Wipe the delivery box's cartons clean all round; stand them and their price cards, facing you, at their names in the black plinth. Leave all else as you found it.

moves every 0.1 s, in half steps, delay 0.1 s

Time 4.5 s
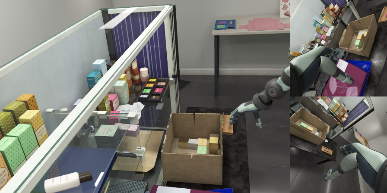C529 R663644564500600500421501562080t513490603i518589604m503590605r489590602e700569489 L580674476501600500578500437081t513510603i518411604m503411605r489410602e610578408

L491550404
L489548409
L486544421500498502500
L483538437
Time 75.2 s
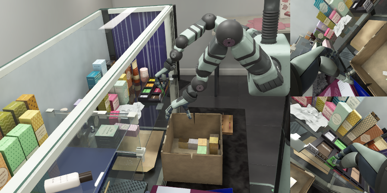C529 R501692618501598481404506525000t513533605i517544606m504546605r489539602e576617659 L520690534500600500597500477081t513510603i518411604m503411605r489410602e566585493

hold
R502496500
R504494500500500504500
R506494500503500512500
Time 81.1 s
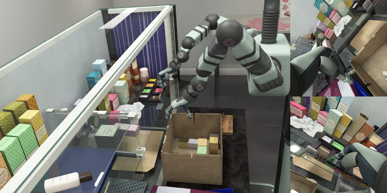C529 R503691619484594469405494531000t512533605i517544606m503547605r489539602e582620669 L520690534500600500597500477081t513510603i518411604m503411605r489410602e566585493

hold
R504500500
hold
hold
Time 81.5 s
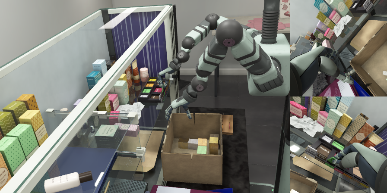C529 R504691619484594469405494531000t512533605i517544606m503547606r489539602e583620669 L520690534500600500597500477081t513510603i518411604m503411605r489410602e566585493

R504498500
hold
R502500500
R502500500
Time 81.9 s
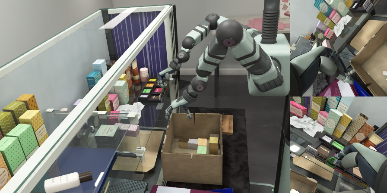C529 R504691619484594469405494531000t512533605i517544606m503547606r489539602e583620669 L520690534500600500597500477081t513510603i518411604m503411605r489410602e566585493

hold
hold
R502500500500500498500
R500500500500500494500
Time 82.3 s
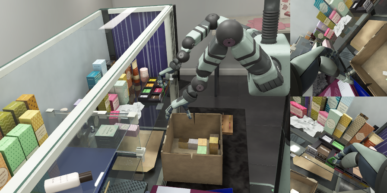C529 R504691619485594469405495531000t512533605i517544606m503547606r489539602e582620669 L520690534500600500597500477081t513510603i518411604m503411605r489410602e566585493

R498500500497500490500
R496500500497500490500
R496500502499500492500
R498500502500500496500
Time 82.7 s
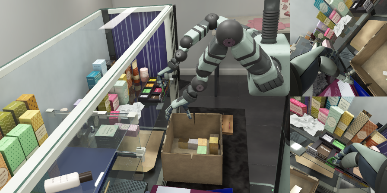C529 R503691619491594468405502532000t512533605i517544606m503547606r489539602e581619667 L520690534500600500597500477081t513510603i518411604m503411605r489410602e566585493

R500500500500500498500
R500502500
hold
R502502502
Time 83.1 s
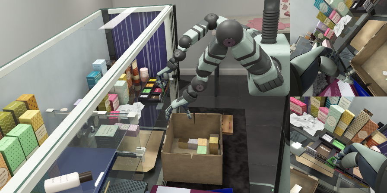C529 R502692619492594468405503532000t512533605i517544606m503546606r489539602e581619666 L520690534500600500597500477081t513510603i518411604m503411605r489410602e566585493

R502504502
hold
R506504500500500504500
R508504499500500506500
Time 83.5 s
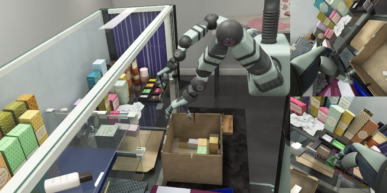C529 R502692619491594468405501531000t513534605i517544606m503546605r489539602e581619667 L520690534500600500597500477081t513510603i518411604m503411605r489410602e566585493

R508504501501500508500
hold
hold
Rt501508497m500497498
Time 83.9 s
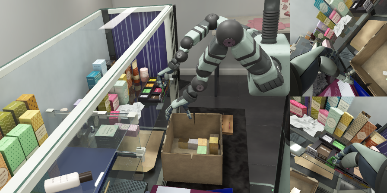C529 R503692619487594468405498531000t513534605i517544606m503546605r489539602e582620668 L520690534500600500597501477081t513510603i518411604m503411605r489410602e566585493

R504504502502500500500
R502502502
hold
hold
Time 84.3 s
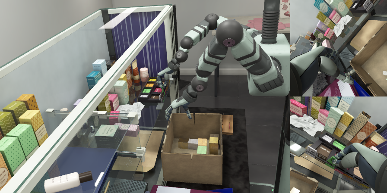C529 R503692619487594469405498531000t513533604i517544606m503546605r489539602e581620668 L520690534500600500597500477081t513510603i518411604m503411605r489410602e566585493

R502500504
hold
R500500502
R500500502
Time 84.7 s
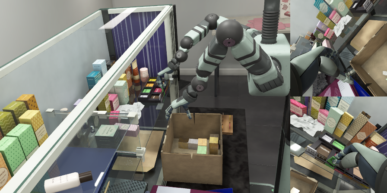C529 R502692619488594469405498531000t513533604i517544606m503546605r489539602e581620667 L520690534500600500597500477081t513510603i518411604m503411605r489410602e566585493

R500500502
R500500502
R500500502
R500498500t499508498m500498500
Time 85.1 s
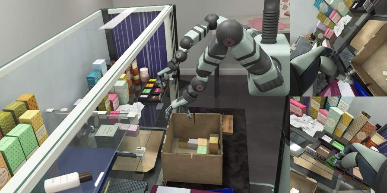C529 R502692619488594469405498531000t513533604i517544606m503546605r489539602e581620667 L520690534500600500597500477081t513510603i518411604m503411605r489410602e566585493

R500498500
hold
hold
R502500500
